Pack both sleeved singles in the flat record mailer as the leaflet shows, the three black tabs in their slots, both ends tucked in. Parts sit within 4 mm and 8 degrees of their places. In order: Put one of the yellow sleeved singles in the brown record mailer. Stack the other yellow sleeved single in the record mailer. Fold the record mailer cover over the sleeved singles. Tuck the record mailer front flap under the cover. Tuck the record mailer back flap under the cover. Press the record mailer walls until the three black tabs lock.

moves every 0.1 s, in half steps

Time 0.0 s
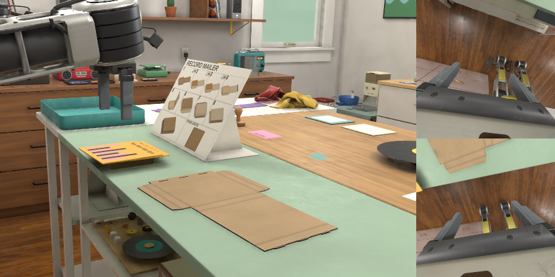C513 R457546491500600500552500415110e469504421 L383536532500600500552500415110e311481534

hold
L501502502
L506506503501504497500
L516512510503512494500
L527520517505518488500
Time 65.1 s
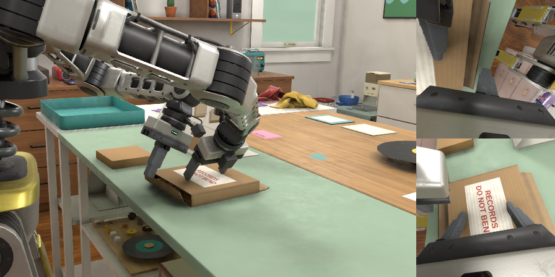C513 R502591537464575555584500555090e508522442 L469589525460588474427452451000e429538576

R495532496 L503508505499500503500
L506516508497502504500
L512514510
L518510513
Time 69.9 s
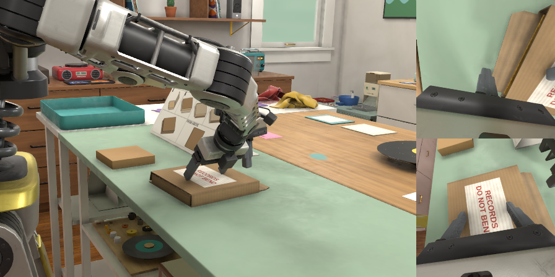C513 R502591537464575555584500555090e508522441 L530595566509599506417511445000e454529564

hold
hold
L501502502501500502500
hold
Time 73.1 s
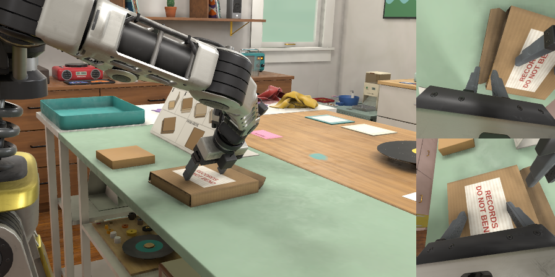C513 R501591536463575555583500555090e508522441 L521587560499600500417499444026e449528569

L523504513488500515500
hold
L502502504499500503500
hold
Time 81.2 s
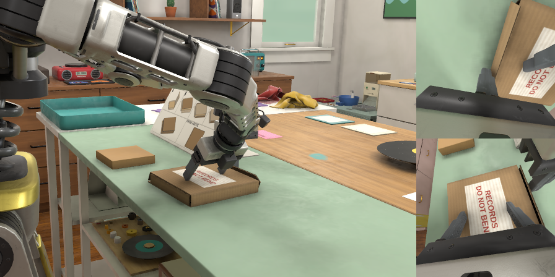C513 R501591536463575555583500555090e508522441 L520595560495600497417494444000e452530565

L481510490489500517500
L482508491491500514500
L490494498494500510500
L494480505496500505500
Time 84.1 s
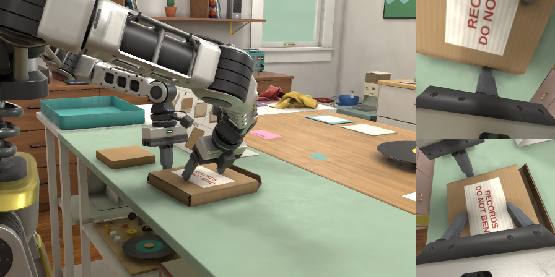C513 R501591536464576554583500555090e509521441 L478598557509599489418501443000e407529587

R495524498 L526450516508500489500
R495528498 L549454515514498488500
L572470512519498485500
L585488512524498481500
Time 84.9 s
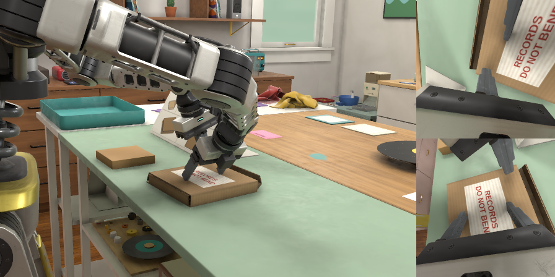C513 R501591536464575555583500555090e508521441 L506588562532593517423536446000e423533581

L585504512520498483500
L579506509514498488500
L561506504508498494500
L543504505
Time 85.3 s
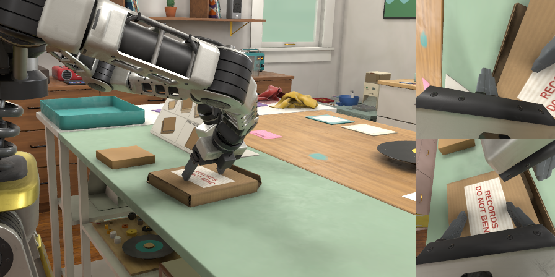C513 R501591536464575555583500555090e508521441 L522589564539588528428548450000e434535575

L522504504
hold
L503502501
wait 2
L501502502500500500500
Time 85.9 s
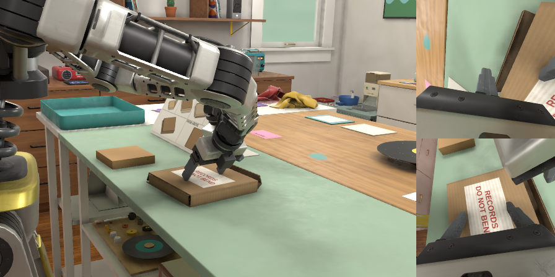C513 R501591536464575555583500555090e508521441 L525589564540587528428548450000e436535574

R494528497 L495506498502500499500
R495530496 L486514494501500497500
R495532496 L481516490501500497500
L480510488
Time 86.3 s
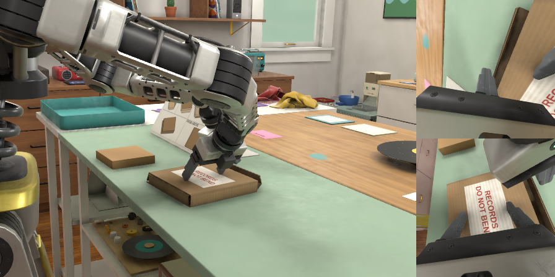C513 R501591536464575555583500555090e508522441 L522591562541587529429550450000e434536575

L483508489
L486508489
L486516491499500503500
L490520494497500506500
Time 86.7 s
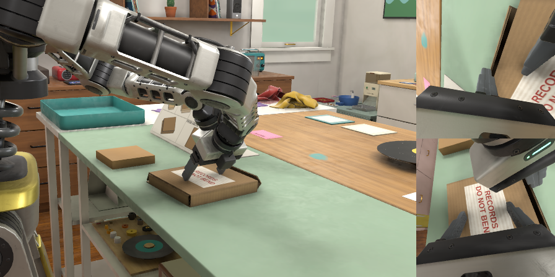C513 R501591536464575555583500555090e508522441 L519591560542586529429551451000e432537575

L494528497489500514500
L496532497483500524500
L496532497478502532500
L493524495477500534500
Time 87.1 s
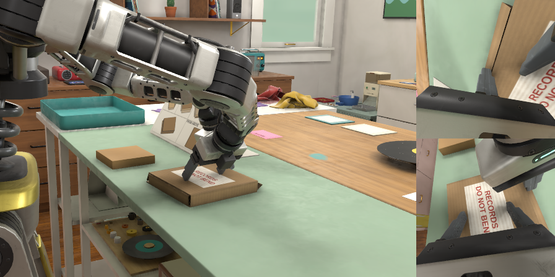C513 R501591536464575555583500555090e508522441 L519595560529594520423535447000e435536574

L490516494477500534500
L487512493477500534500
L487508493479500529500
L487504493486500521500
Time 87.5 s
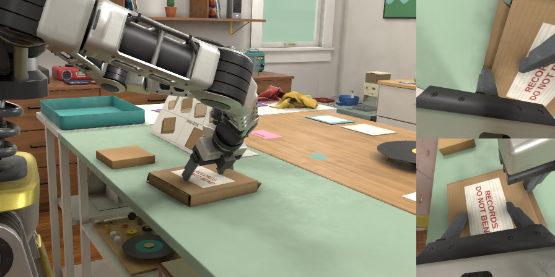C513 R501591536463575555583500555090e508522441 L518596559508599506418510443000e443534570

L487502493493500513500
hold
hold
L495498494
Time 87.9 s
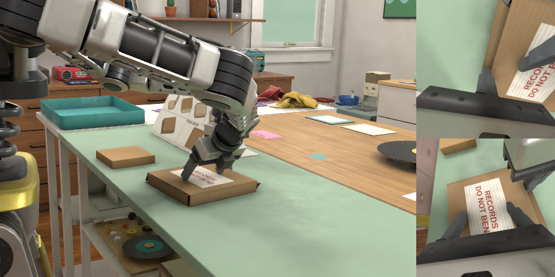C513 R500591536463575555583500556090e508522441 L517595559505600504418506443000e444534570

L497496495
L497494495
L497492495
L496492493
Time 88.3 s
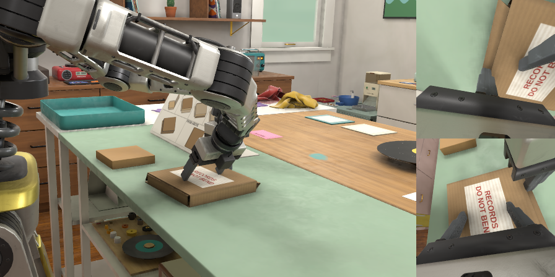C513 R500591536463575555583500556090e508522441 L517595559504600504418506443000e444534570

L496492493
hold
hold
hold
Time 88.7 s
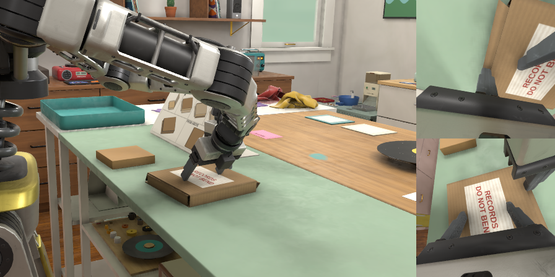C513 R500591536463575555583500556090e508522441 L517594559504600504418506443000e444533570

hold
hold
L499494498
L503490501
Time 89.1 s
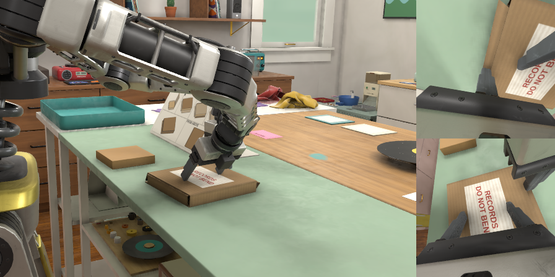C513 R500591536463575555583500556090e508522441 L517594559504600504418505443000e444533570

L507492505496500505500
L517498511496500505500
L523504515496500505500
L523508515496500505500
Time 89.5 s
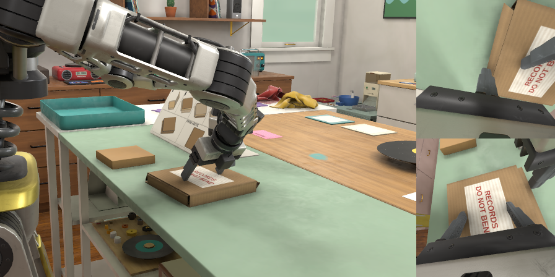C513 R500591536463575555583500556090e508522441 L519593561501600501418502443000e448532568

L515512512
L508518507
L502520504
L497520499
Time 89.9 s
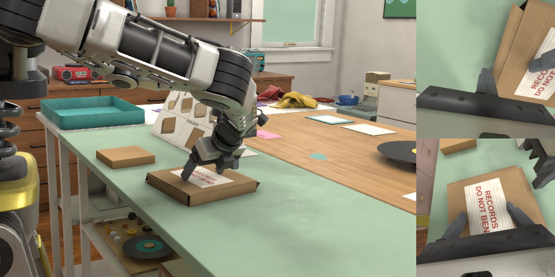C513 R500591536463575555583500556090e508522441 L521595562500600500418500443000e450532566

L492512497
L488506495
L487500493497500506500
L483498489492500511500
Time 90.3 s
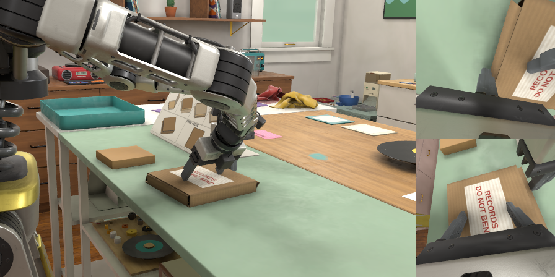C513 R500591536463575555583500556090e508522441 L519596561500600500418500443000e448533567

L483500489490500516500
L483502489487500518500
L486504489489500517500
L486506491491502514500
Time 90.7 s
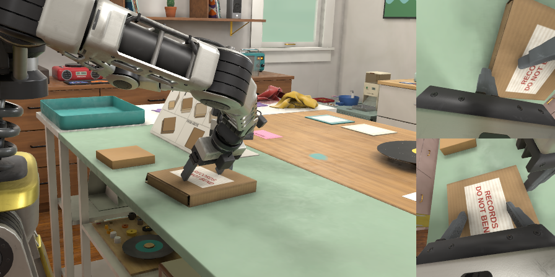C513 R500591536463575555583500556090e508522441 L517595559490599493419487443000e451532565

hold
L493504495497500506500
hold
hold
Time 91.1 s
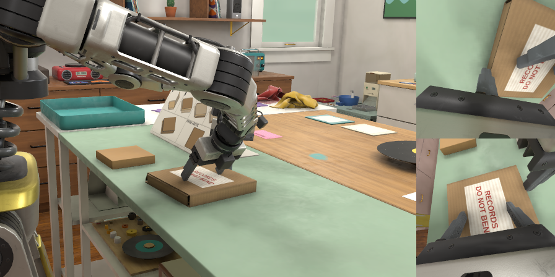C513 R500591536463575555583500556090e508522441 L516595559487599491419485443000e452531564

L491506496492500511500
L490506494488500520500
L489506492485502523500
L490506494484502522500
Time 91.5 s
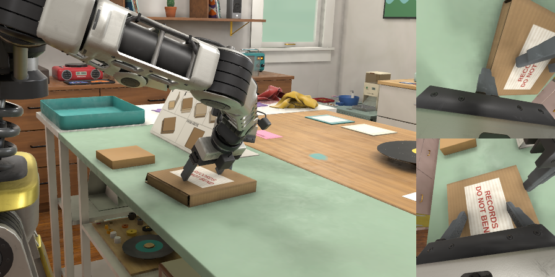C513 R500591536463575555583500556090e508522441 L516595559481597487421476444000e457529560

L495506498492500511500
L501506502502500499500
L508502507508500489500
L512500510509500486500
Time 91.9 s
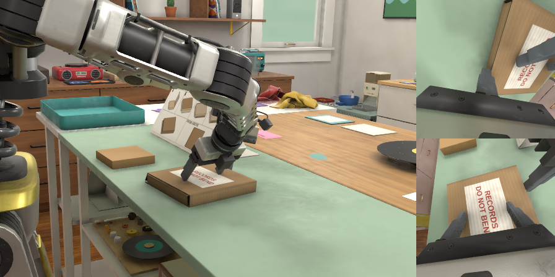C513 R500591536463575555583500556090e508522441 L516595559479597485421474444000e458529559

L511500508506500490500
hold
L502502504
hold
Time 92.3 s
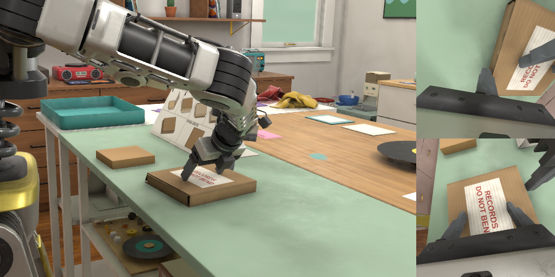C513 R500591536463575555583500556090e508522441 L517595560483598488420480444000e456529561

hold
hold
R498530496 L494484505501500497500
R498528496 L481468507500500496500e461498543
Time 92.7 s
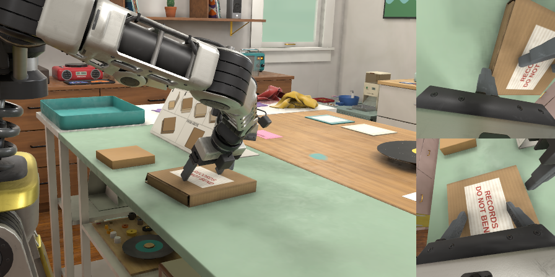C513 R500591536463575555583500556090e508522441 L517594560484598488420480444000e455530563

L456470507500500491500e431506563
L434482503500500487500
L414492499498498483500
L400498498498498479500
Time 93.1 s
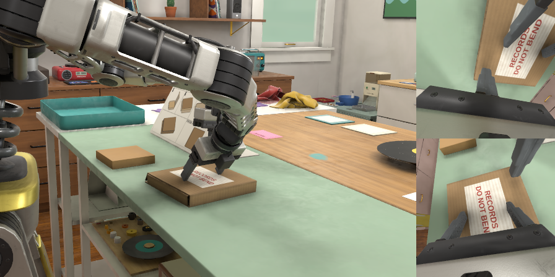C513 R500591536463575555583500556090e508522441 L504588561494599489419489443000e436532577

L396506495498498479500
L406514497498500483500
L421526500496500488500
L436540502498500492500
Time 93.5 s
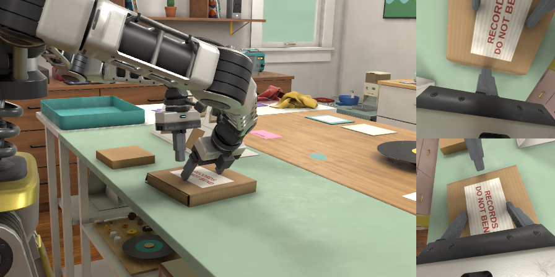C513 R500591536463575555583500556090e508522441 L484591560507599488418499443000e411530585

L449546502
L464540501
L480528501
L494514501
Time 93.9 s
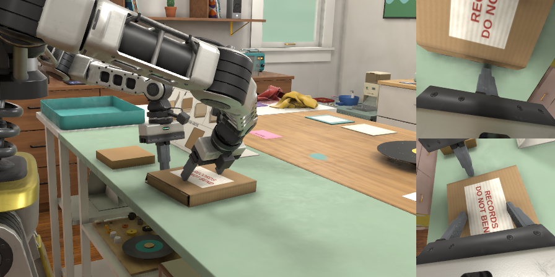C513 R500591536463575555583500556090e508522441 L476598560509599488418501443000e403529586

hold
hold
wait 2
L501500502
hold
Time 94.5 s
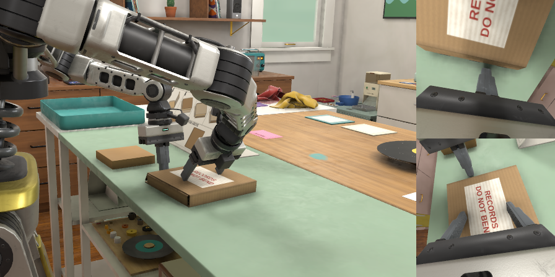C513 R500591536463575555583500556090e508522441 L475599560509599488418500443000e403529586

hold
hold
L501476493
L501452479504500500500
L497454450512500501500
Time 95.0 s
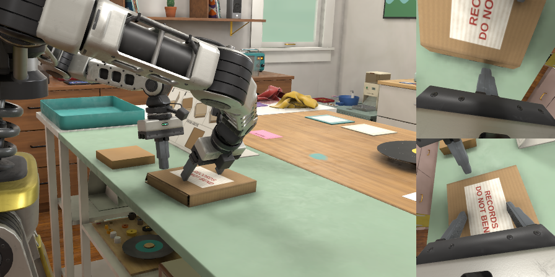C513 R500591536463575555583500556090e508522441 L475593558509599489418501443000e403528587

L491472421516500501500
L491490405518500500500
L491504405519498502500
L491520417514498502500
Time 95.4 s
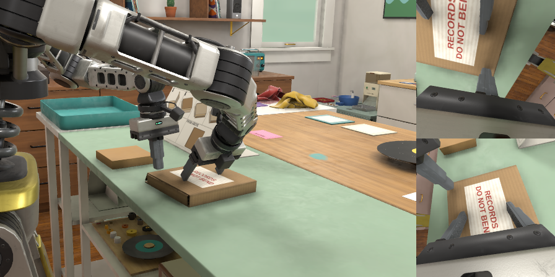C513 R500591536463575555583500556090e508522441 L473590542509600500418508443000e411536582

L491530435509500500500
L492534454
L496530471
L503518489504500495500
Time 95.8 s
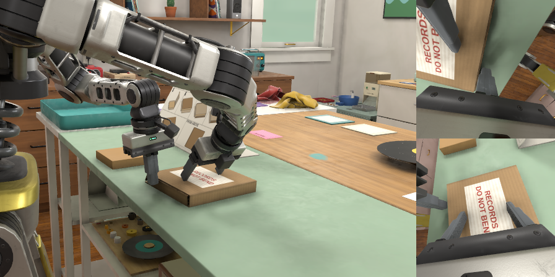C513 R500591536463575555583500556090e508522441 L471596528509599507419511443000e415543576

L512506505508500489500
L515502512511500486500
L515500512510500484500
L517498511509500486500
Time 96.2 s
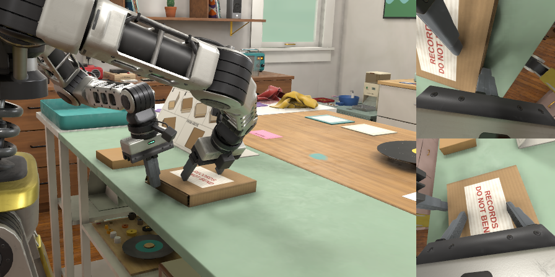C513 R500591536463575555583500556090e508522441 L473596529518597513420522444000e415544575

L520496512509500486500
R495528496 L520496512508500489500
hold
L506496503499500498500
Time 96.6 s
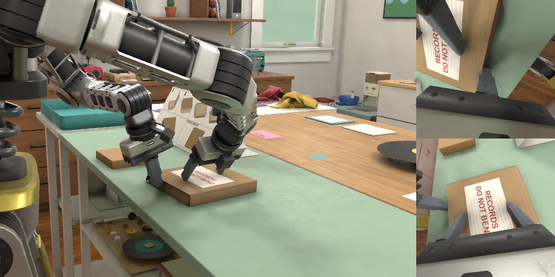C513 R500591536464575555583500555090e508522441 L474596530523596517421529446000e414544575

L500492500495500503500
L490478498496500505500
L485466506496500505500
L491468530488500506500
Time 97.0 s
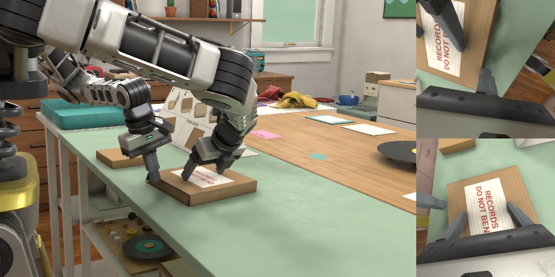C513 R500591536464575555583500555090e508522441 L473592530521597514421525445000e414543577

L501474558480502508500
L509486579476502510500
L515498585474502511500
L515510580476502510500
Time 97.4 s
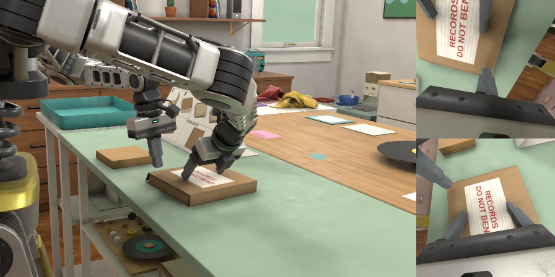C513 R500591536464575555583500555090e508522441 L473589544514599498419510443000e406531585

L513522572480502508500
L511534560488500506500
L510542549495500503500
L506538533498500501500
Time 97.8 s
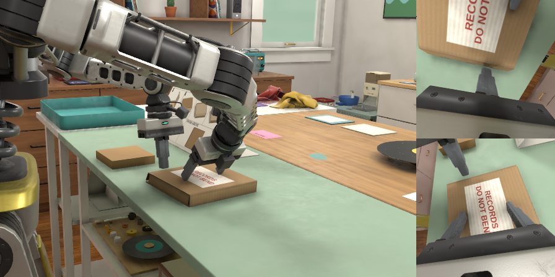C513 R500591536464575555583500555090e508522441 L476595557509599488418501443000e403528587

L503530523
L502516512
hold
L500502500
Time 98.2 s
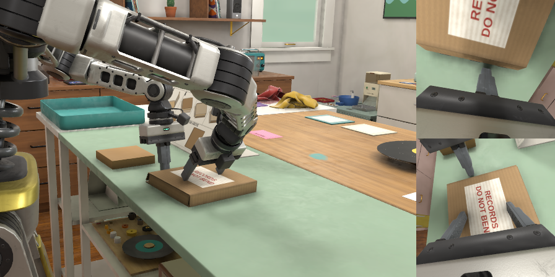C513 R500591536464575555583500555090e508522441 L476599560509599488418500443000e403529586

L500502500
hold
hold
R496526497 L506502495494502497500
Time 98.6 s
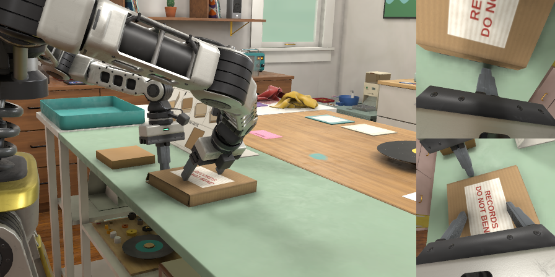C513 R500591536464575555583500555090e508522441 L476599560509599487418501443000e403529586

R499526498 L510502488490502494500
R497524499 L509504486
R498520501 L508504489
R496520502 L507502492
